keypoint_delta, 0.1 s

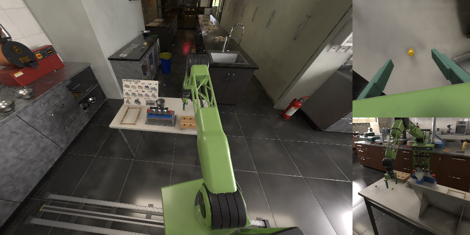R 104 885 1027, 0 100 -1, -35 -1 -94, 98. Base. Camera 938, 0 72 69, 100 0 0

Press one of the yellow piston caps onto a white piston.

R500522500500499502500501502 B500500500
